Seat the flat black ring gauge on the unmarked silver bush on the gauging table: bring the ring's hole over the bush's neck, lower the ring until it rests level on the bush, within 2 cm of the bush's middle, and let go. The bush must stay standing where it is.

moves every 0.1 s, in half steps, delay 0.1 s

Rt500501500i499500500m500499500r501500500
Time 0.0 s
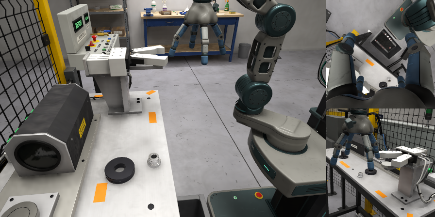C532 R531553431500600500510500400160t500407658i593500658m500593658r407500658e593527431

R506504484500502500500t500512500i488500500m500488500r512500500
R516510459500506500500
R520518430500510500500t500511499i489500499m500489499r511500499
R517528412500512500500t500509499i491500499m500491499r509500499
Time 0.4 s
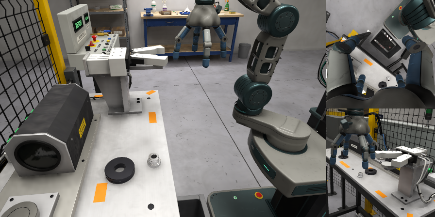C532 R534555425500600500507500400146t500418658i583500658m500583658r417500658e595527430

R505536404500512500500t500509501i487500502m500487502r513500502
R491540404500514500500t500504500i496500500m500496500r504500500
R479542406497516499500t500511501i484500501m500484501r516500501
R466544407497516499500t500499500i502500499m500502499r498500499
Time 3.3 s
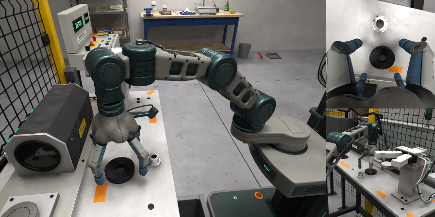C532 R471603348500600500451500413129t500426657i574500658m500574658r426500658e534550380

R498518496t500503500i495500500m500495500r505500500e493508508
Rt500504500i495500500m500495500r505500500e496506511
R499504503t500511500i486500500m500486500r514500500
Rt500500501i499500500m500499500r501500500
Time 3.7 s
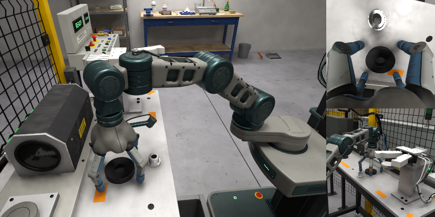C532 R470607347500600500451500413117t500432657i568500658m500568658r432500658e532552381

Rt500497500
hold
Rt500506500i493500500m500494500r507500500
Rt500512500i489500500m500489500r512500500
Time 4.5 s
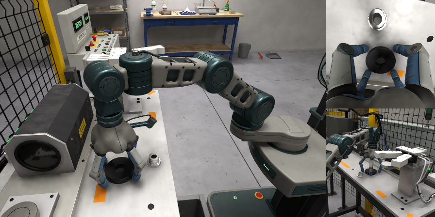C532 R470608347500600500451500413090t500446658i555500658m500555658r446500658e533552381

Rt500500499i493500500m500488500r511500500
R500500500t500511497i482500496m500484496r516500496
Rt500523492i464500487m500467488r533500487
Rt500533488i452500478m500455479r546500478
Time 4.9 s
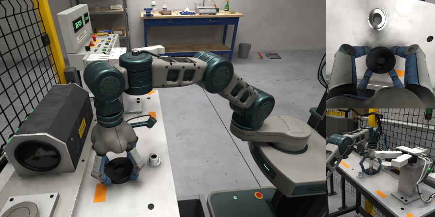C532 R470608347500600500451500413077t500451657i549500658m500547658r453500658e533552381

R500496500
R503476501e509482487
R512454503r544500479e522468481
R537440509
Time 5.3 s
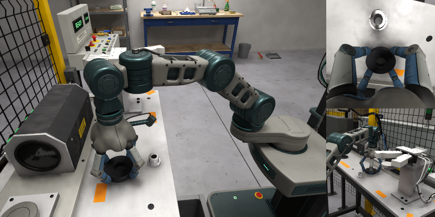C532 R470605347500600500451500413074t500453656i548500658m500546658r454500658e533550380

R560436518
R573452527
R579476526
R570498521
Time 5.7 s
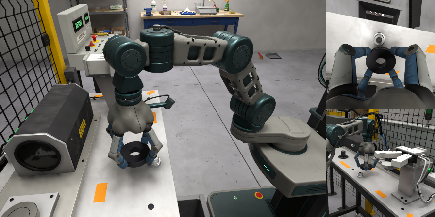C532 R483596351499600500451499413074t500453656i548500658m500546658r454500658e544540384

R556508519
R535516512
R519516506
R508508503
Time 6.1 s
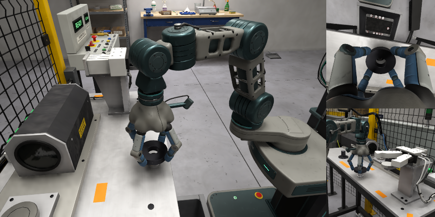C532 R493599354499600500451500413074t500453656i548500658m500546658r454500658e555533392

hold
hold
R500496500
hold
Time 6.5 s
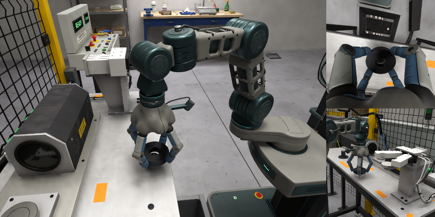C532 R494600354500600500451500413074t500453656i548500658m500546658r454500658e555533392

hold
R496496502
R493498503
R495500504
R499502503
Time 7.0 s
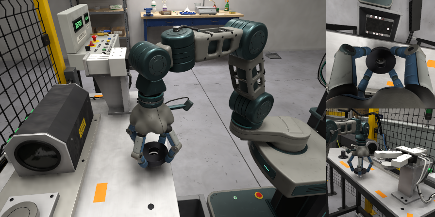C532 R493600354500600500451500413074t500453656i548500658m500546658r454500658e555533392

R501502502t500530490i453499478m501456479r544499479
R501502502
Ri453499478m501456479r544499479
Ri453499478m501456479r544499479
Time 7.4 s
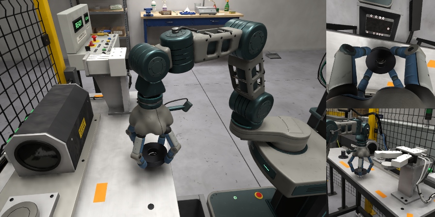C532 R493601355500600500451500413074t500453656i548500658m500546658r454500658e555533392

Ri453499478m501456479r544499479
Ri453499478m501456479r544499479
Ri453499478m501456479r544499479
Ri453498478m501456479r544498479
Ri453498478m501456479r544498479
R503500501i453498478m501456479r544498479
R505498502i453498478m501456479r544498479
Ri453498478m501456479r545498479
Ri453498478m501456479r545498479
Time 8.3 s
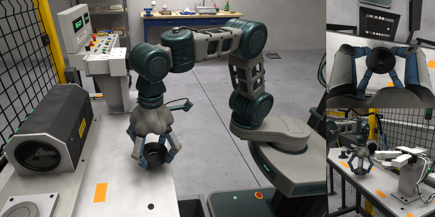C532 R493601355500600500451500413074t500453656i548500658m500546658r454500658e555533393

Ri453498478m501456479r544498479
Ri453498478m501456479r544498479
Ri453498478m501456479r545498479
Ri453498478m501456479r545498479
Ri453498478m501456479r545498479
Ri453498478m501456479r545498479
R503498501i453498478m501456479r545498479
Ri453498478m502456479r545498479
Ri453498478m502456479r545498479
Ri453498478m502456479r545498479
Ri453498478m502456479r545498479
Ri453498478m502456479r545498478
Ri453498478m502456479r545498478
R502502499t500523494i463498486m501465486r535498486
Rt500508499i487499497m501488497r513499497
Rt500499500i501500500m500501500r499500500
Rt500497500i503500500m500503500r497500500
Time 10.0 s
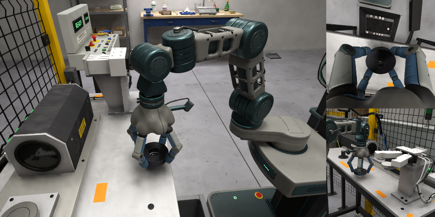C532 R494601355500600500451500413076t500452657i548500658m500547658r454500658e555533393

Rt500495500i505500500m500505500r495500500
R500500500t500483500i517500499m500518499r481500499
Rt500483501i516500500m500519500r478500499
Rt500489501i512500500m500513500r485500500
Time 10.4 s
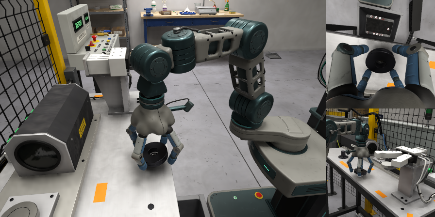C532 R494601355500600500451500413098t500441657i558500658m500557658r442500658e555533393

R500500500t500497500r495500500
Ri501500500r501500500
R500496500r502500500
R500474500
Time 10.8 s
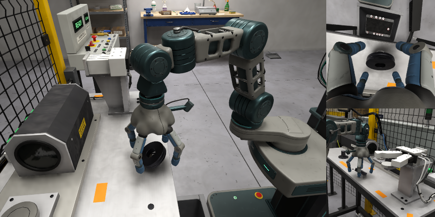C532 R494601355500600500451500413113t500434657i566500658m500566658r433500657e555533393

R501448502
R504426500
R507416501
R518422505
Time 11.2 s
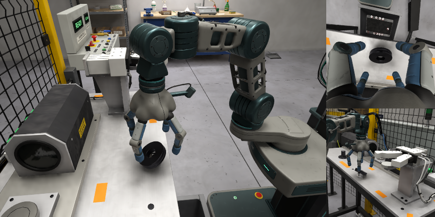C532 R494591355500600500451500413113t500434657i566500658m500566658r434500657e556532392

R527436509
R528458513
R523478511
R512492507
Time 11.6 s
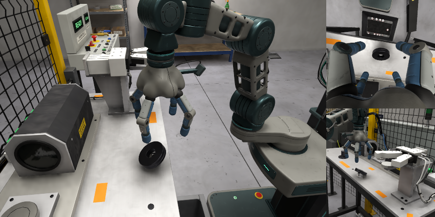C532 R499577357499600500451499413113t500434657i566500658m500566658r434500657e559531393

R504498503
hold
hold
hold
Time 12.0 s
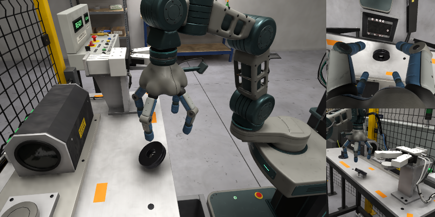C532 R501576358500600500451500413113t500434657i566500658m500566658r434500657e560530394

hold
R500502500e503486501
Re504476505
Re505468506
Re505466506
Re503462507
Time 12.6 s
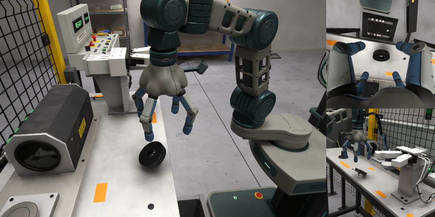C532 R501576358500600500451500413113t500434657i566500658m500566658r434500657e561526394

Re503460507
Re503460505
Re503464505
R500498500e500468504
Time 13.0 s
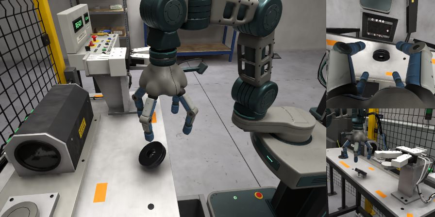C532 R501576358500600500451500413113t500434657i566500658m500566658r434500657e562518395

Re499472503
hold
Re501488502
R500498500
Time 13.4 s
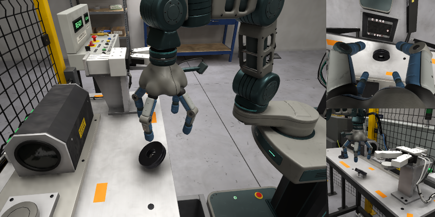C532 R501576358500600500451500413113t500434657i566500658m500566658r434500657e562512396

hold
hold
hold
R492508497501500493500t500502500i498500500m500497500r503500500
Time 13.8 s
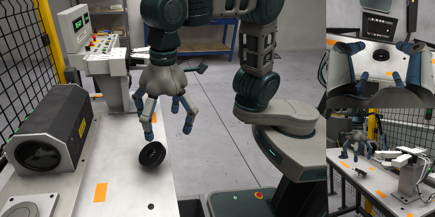C532 R501576358500600500451500413113t500434657i566500658m500566658r434500657e562511396

R481516494504500485500t500505500i493500500m500493500r507500500
R479518494504502485500t500502500i498500500m500497500r503500500
R488514497502502490500t500507500i490500500m500491500r510500500
R495510498501500493500t500499500i501500500m500502500r499500500
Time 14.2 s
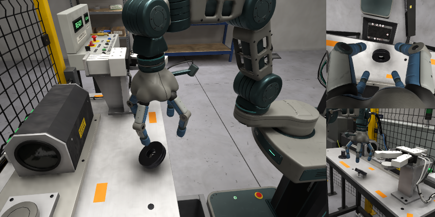C532 R497579357509600502450506413105t500438657i562500658m500562658r438500657e554513392

R486510498501500493500i502500500m500502500
R482510495503502492500e490512438
R494510496503502492500e504512431
R497506499504500494500e510514438
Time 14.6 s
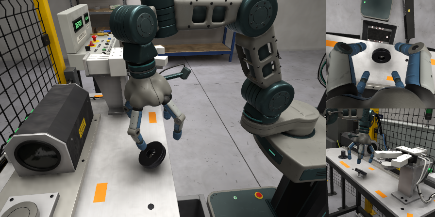C532 R495582356514599503450510414106t500437657i562500658m500562658r438500657e551515382

R492504502504500494500e502520448
R488502499504502494500e495526453
R483512493505502487500e467540460
R473532486507504474500e422568471
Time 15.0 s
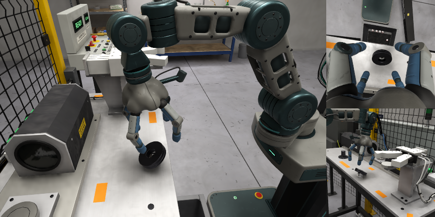C532 R495584357519598504451513414107t500437657i563500658m500563658r437500657e553519370

R464552486509504469500e397588485
R467560492509504469500
R479550493507504474500e419588502
R488540493504502480500e438562514
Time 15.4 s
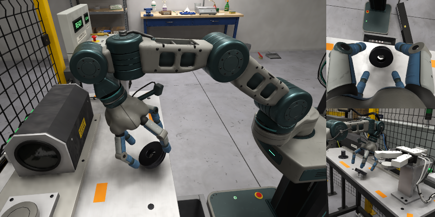C532 R489593354539592509453528416107t500437657i563500658m500563658r437500657e534536365

R494526496501502488500e462536518
R498510501
hold
hold
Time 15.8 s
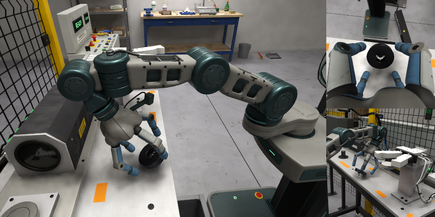C532 R488599353548587511455535418107t500437657i563500658m500563658r437500657e526546368

hold
R499500503
hold
R505508502t500503500i496500500m500496500r504500500
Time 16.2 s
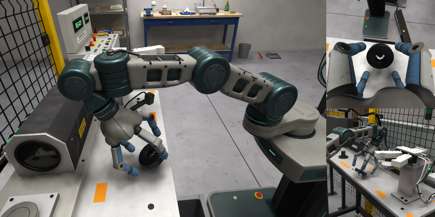C532 R488599353548587510455534418107t500437657i563500658m500563658r437500657e526545368

R513520505t500510500i485500499m500485499r515500499
R515524504t500505500i494500500m500494500r507500500
R511518504t500500501i501500500m500501500r499500500
R506510504t500496500
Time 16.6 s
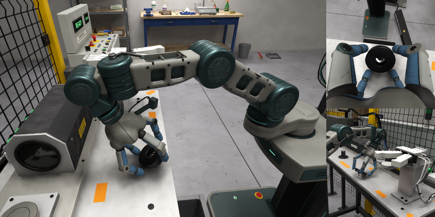C532 R491603354548587510455534418092t500443657i554500657m500554657r446500657e528542368

hold
Rm500504500r496500500
Rr496500500
Rm500504500
Rt500512500i488500500m500488500r512500500
Rm500488500
